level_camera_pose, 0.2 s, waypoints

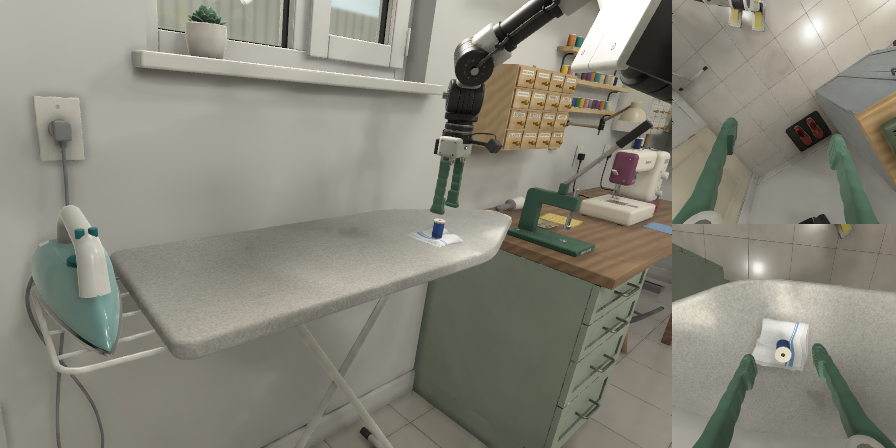R 288 249 1003, 0 100 1, -58 0 -81, 78. L -119 73 -153, 0 100 0, -10 0 -100, 124. Camera 1222, 3 31 95, 100 -9 0
R572562501500600501442500419078 L470518212500600500490500400124

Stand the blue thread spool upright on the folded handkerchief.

R578556494500600500442500419095
